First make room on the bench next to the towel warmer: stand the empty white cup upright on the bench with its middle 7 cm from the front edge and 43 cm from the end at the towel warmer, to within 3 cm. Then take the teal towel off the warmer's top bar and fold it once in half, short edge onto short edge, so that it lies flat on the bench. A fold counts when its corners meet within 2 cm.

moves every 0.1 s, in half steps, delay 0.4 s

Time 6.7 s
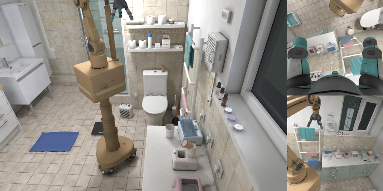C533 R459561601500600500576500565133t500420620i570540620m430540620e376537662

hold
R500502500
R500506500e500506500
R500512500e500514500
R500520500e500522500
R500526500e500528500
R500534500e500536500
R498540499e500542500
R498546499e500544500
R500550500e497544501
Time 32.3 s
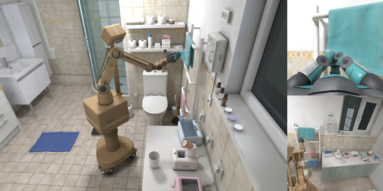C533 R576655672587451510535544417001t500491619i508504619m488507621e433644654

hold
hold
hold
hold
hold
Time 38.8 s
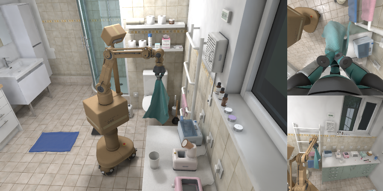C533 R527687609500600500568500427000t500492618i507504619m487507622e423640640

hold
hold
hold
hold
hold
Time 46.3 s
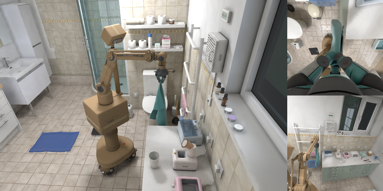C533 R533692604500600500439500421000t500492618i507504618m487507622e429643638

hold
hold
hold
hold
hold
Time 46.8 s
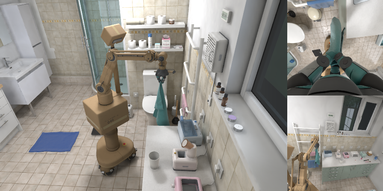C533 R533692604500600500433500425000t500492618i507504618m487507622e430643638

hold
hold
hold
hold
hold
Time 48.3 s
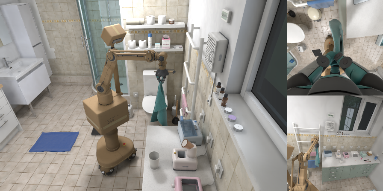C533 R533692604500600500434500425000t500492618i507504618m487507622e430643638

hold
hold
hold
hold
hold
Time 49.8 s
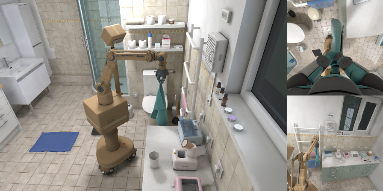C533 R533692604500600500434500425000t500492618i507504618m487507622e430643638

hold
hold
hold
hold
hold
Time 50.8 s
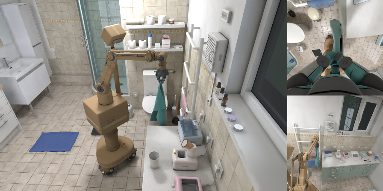C533 R533692604500600500434500425000t500492618i507504618m487507622e430643638

hold
hold
hold
hold
hold
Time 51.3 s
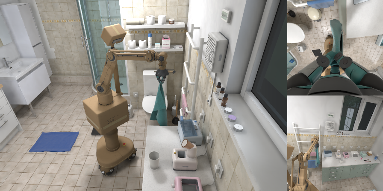C533 R533692604500600500434500425000t500492618i507504618m487507622e430643638

hold
hold
hold
hold
hold
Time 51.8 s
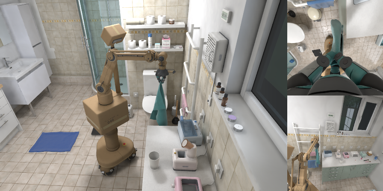C533 R533692604500600500434500425000t500492618i507504618m487507622e430643638

hold
hold
hold
hold
hold
hold
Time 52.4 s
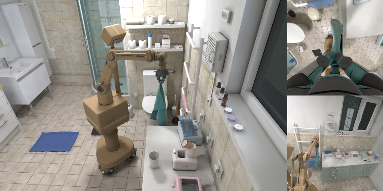C533 R533692604500600500434500425000t500492618i507504618m487507622e430643638

hold
hold
hold
hold
R503530499500492500500
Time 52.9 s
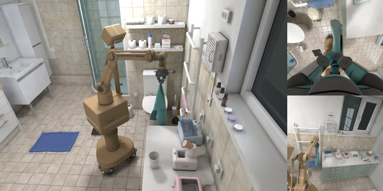C533 R533692604500600500434500425000t500492618i507504618m487507622e430643638

R507560498500484500500
R509578497500480500500
R511580497500478500500
R509582497500478500500
R511584497500478500500i479488478
R509584497500478500500
R509582497500478500500
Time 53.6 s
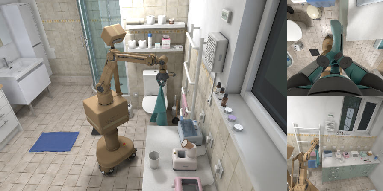C533 R535705603500600500442500418000t500492618i507504618m487507622e432644637

R509582497500478500500
R510582495500480500500
R508584488500482500500
R506584481500486500500
R503584472
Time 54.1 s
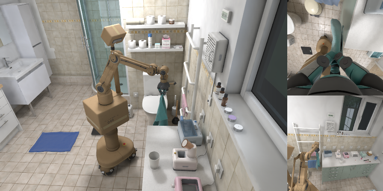C533 R537725602500600500458500409000t500492618i507504618m487507622e437647635

R503584465500496500500
R500584460
R501582456
R500582456
R499580451
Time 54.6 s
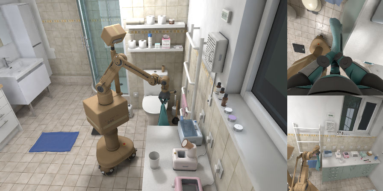C533 R539747599500600500470500404000t500492618i507504618m487507622e445653631

R498572441
R498560428
R494548414
R493536405
R495530399
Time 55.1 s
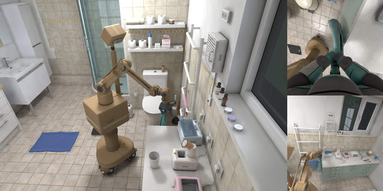C533 R539769587500600500471500404000t500492618i507504618m487507622e454663623

R495526399
R493524399497500497500
R491518396496500494500
R491512396492500493500
R491508396489500490500
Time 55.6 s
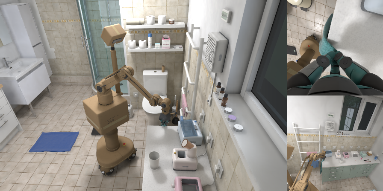C533 R538782563500600500471500404000t500492618i507504618m487507622e459678609

R491506396485500487500
R491504396485500487500
R491502396485500489500
R491502396483500488500
R491504396483500486500
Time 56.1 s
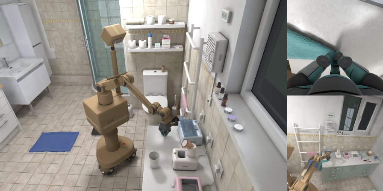C533 R536786539504600496471497404000t500492618i507504618m487507622e458685600

R491504396485500487500
R492504394485500487500
R493504399485500487500
R493502416487500489500
R495502437490500493500
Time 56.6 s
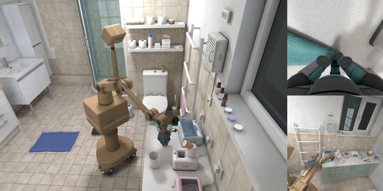C533 R534787512515597483470488405000t500492618i507504618m487507622e454694590

R498500466
R500500487497500497500
hold
Ri479488478
hold
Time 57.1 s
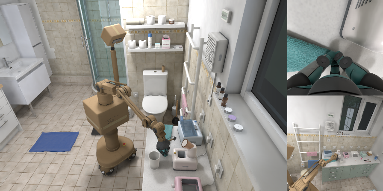C533 R531788489523593473469481407000t500492618i507504618m487507622e451706582

hold
R500500500
hold
hold
hold
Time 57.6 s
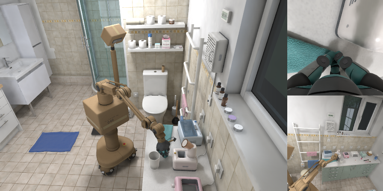C533 R531788487524593472469480407000t500492618i507504618m487507622e451707582

hold
hold
R499488529508498507500
R498476558518498516500
R498466577522496522500
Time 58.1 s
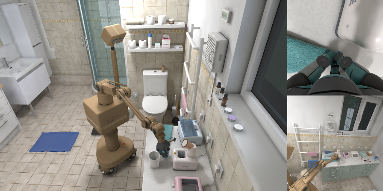C533 R531788487524593472469480407000t500492618i507504618m487507622e451707582

R497464581524496523500
R498460585523494520500
R497456587518492516500
R496452589513492513500
R498450590508490509500
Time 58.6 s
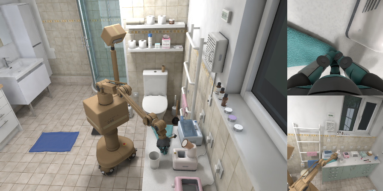C533 R531784497516597481472486405000t500492618i507504618m487507622e452703584

R498448590504490506500
R498446590503490503500
R498446590503490503500
R499446588503490503500
R499448588503490503500
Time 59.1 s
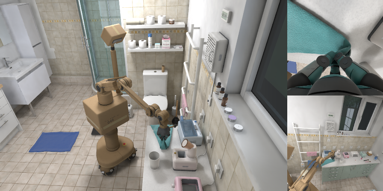C533 R531773519505600495479496402000t500492618i507504618m487507622e453688593

R499448588503488503500
R499446588503488503500
R501446589503490503500
R500448586503490503500i479488478
R500450584501488503500
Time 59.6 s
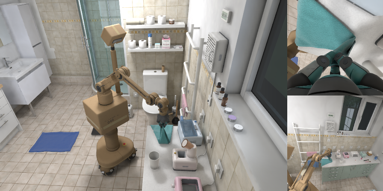C533 R531760542502600497488498401000t500492618i507504618m487507622e450670605

R503452583502488501500
R505452582502488501500
R504454579502488501500
R504454579500488500500
R504452579500488500500
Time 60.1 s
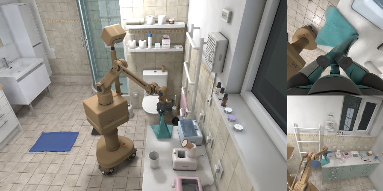C533 R532746564500600499498499400000t500492618i507504618m487507622e445657618

R505452582500488500500
R506452580500488500500
R505454577500490500500
R502460566502490501500
R502470551502492501500
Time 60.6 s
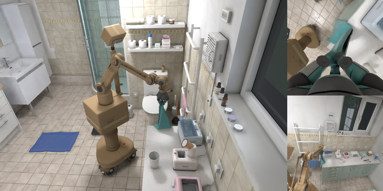C533 R533734585500600499509499400000t500492618i507504618m487507622e439650628

R502482528
hold
hold
R500500500
hold
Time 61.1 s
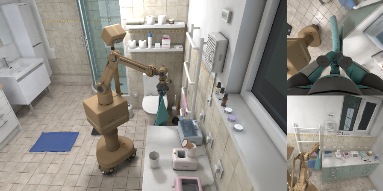C533 R534724602500600500518500402000t500492618i507504618m487507622e434645636

hold
hold
hold
hold
hold
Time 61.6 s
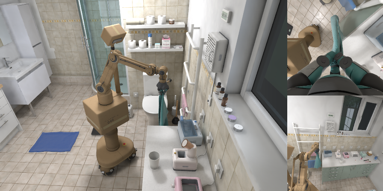C533 R535723604500600500518500402000t500492618i507504618m487507622e434645636

hold
hold
hold
hold
hold
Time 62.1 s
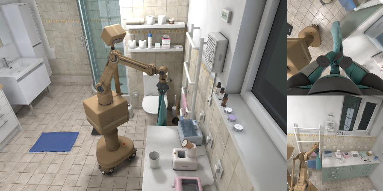C533 R535723604500600500518500402000t500492618i507504618m487507622e434645636

hold
hold
hold
hold
hold
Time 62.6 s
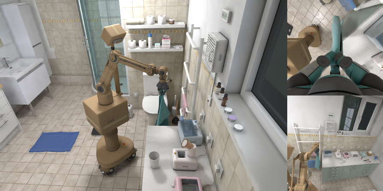C533 R535723604500600500518500402000t500492618i507504618m487507622e434645636

Ri479488478
hold
hold
hold
hold
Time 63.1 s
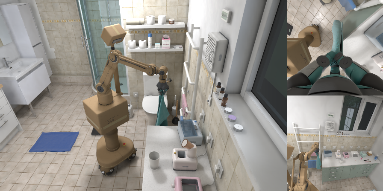C533 R535723604500600500518500402000t500492618i507504618m487507622e434645636

hold
hold
hold
hold
hold
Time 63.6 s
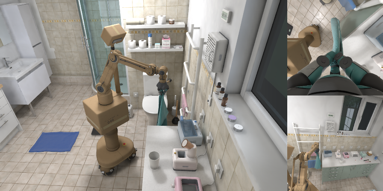C533 R535723604500600500518500402000t500492618i507504618m487507622e434645636

hold
hold
hold
hold
hold
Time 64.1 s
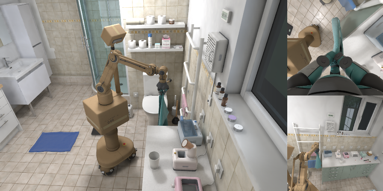C533 R535723604500600500518500402000t500492618i507504618m487507622e434645636

hold
hold
hold
hold
hold
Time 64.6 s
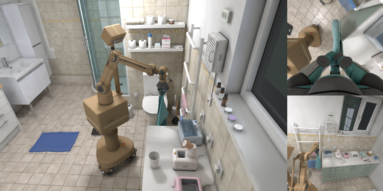C533 R535723604500600500518500402000t500492618i507504618m487507622e434645636

hold
Ri479488478
hold
hold
hold
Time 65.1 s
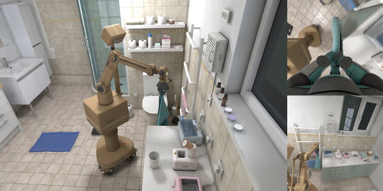C533 R535723604500600500518500402000t500492618i507504618m487507622e434645636

hold
hold
hold
hold
hold
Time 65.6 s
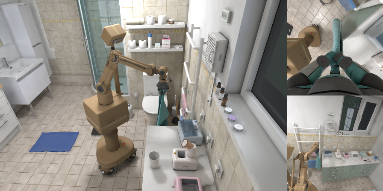C533 R535723604500600500518500402000t500492618i507504618m487507622e434645636

hold
hold
R497528497
R495558496
R496576494
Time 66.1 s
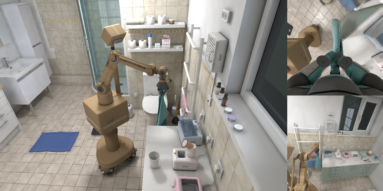C533 R535723604500600500518500402000t500492618i507504618m487507622e434645636

R496578492500498500500
R496580486
R496582480
R497582470
R498580461
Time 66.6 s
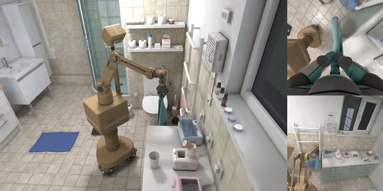C533 R534733603500600500518500402000t500492618i507504618m487507622e436647635

R496578455
R496578453
R497576451
R496572446
R496562434i479488478
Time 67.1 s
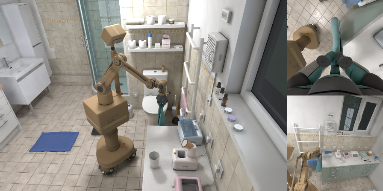C533 R533754597500600500519500402000t500492618i507504618m487507622e445653630

R497552419
R498542409
R497532405
R498526403
R496524400499500497500
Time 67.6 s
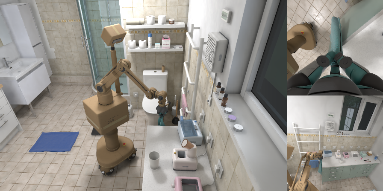C533 R532775581500600500519500402000t500492618i507504618m487507622e454665618

R496522400495500496500
R496518400493500496500
R499510399490500493500
R501506398487500489500
R500504397485500487500
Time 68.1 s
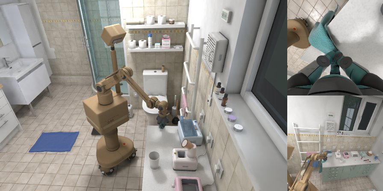C533 R531783559500600500519500402000t500492618i507504618m487507622e456675608

R499504399485500487500
R500502397485500487500
R501502398485500489500
R499502399485500489500
R499504399485500487500
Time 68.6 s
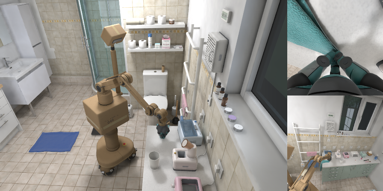C533 R531786533507599492518491402000t500492618i507504618m487507622e455684597

R500502397485500487500
R500502401485500487500
R501502418487500489500
R501502439490500493500
R500500466
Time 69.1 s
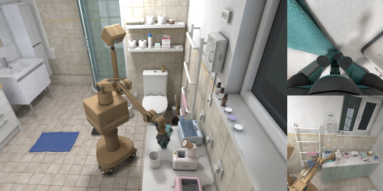C533 R531787506517597480517478404000t500492618i507504618m487507622e453694588

R500500487497500497500
hold
hold
hold
hold
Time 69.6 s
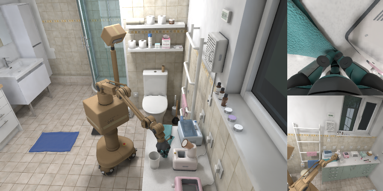C533 R530787487524593472515468406000t500492618i507504618m487507622e451707582

hold
hold
hold
hold
hold
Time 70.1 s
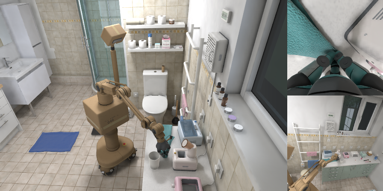C533 R530787487524593472515467407000t500492618i507504619m487507622e451706582

hold
Ri479488478
Rt500515488i484491485m523487479
Rt500502496i496498494m510494491
Rt500488500i510506501m495503498
Rt500485502i510506500m491505498
Rt500484503i517510502m490506498
Rt500486502i511507501m492505500
Rt500488501i506503501m497502500
Rt500490501
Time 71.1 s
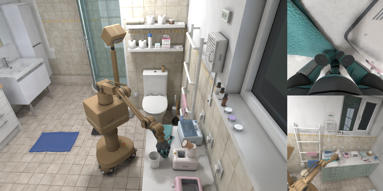C533 R530787487524593472515467407003t500490617i509505619m486508621e451706582

Rt500496501i498499499m501499499
Rt500505499i492495495m508496495
Rt500513495i484491488m515491489
Rt500517490i479488481m520488482
Rt500512493i486492488m514492488
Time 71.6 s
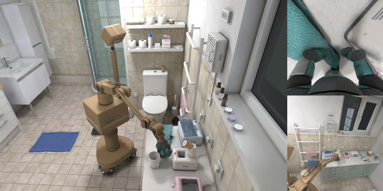C533 R530787487524593472515467407030t500474618i522513620m478512619e451706582

Rt500504498i493496495m507496495
Rt500499502i497498499m503498499
Rt500497503i499500501m501499501
R499488502t500496504i501501502m499501502
R499464504501500503500t500496503i503501502m498501502
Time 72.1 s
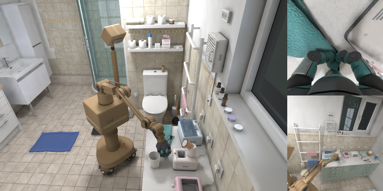C533 R531788487524593472515467407004t500487612i510506612m489506612e451706582

R494444511503502505500t500496503i503502503m497502503
R493438521502502507500i503502503m497502503
R490444545498506512500t500497501i503502502m497502502
R485452579494510519500t500498501
R480460609488512524500t500498501i503502501m497502501
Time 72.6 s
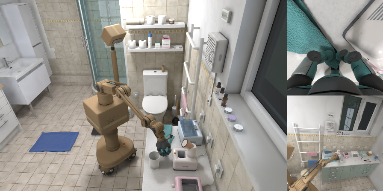C533 R530781488523593472515469406011t500482617i513508616m487508616e450702583

R479464624485514527500t500494502i507504502m493504502
R477470629481514525500t500488501i512507502m488507502
R477474629477514524500t500487500i513507501m487507501
R475476631472514521500t500490500
R477480631469512517500
